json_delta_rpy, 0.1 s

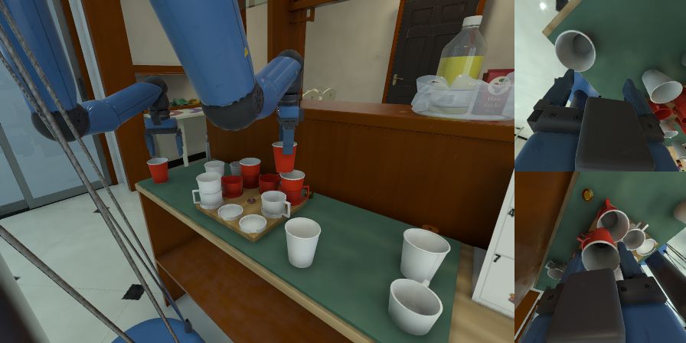R 548 -53 194, 0 0 -100, -71 -71 0, 62. L 370 355 138, 0 0 -100, 71 -70 1, 92. Base. Camera -3 -444 393, 68 63 -38, 67 -74 -2

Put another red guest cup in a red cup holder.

{"right": {"grip": 0.62}}
